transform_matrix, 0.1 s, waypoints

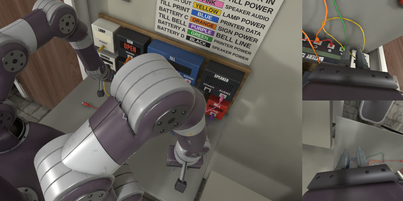R 270 -281 206, 13 6 -99, -43 90 0, 24. L 540 186 107, 52 15 -84, -29 96 -1, 22. Base. Camera -50 -307 896, 57 26 -78, 48 -87 6
right matrix: -0.896 -0.426 0.126 0.270 -0.422 0.905 0.060 -0.281 -0.140 0.001 -0.990 0.206; gripper: 0.024
left matrix: -0.802 -0.290 0.523 0.540 -0.246 0.957 0.154 0.186 -0.545 -0.005 -0.839 0.107; gripper: 0.022
base: 0.000 0.000 0.000

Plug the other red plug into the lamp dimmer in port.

right matrix: -0.899 -0.417 0.131 0.270 -0.413 0.909 0.062 -0.282 -0.145 0.001 -0.989 0.206
left matrix: -0.592 -0.708 0.386 0.497 -0.589 0.706 0.393 0.208 -0.551 0.005 -0.835 0.110
base: 0.001 0.000 0.000
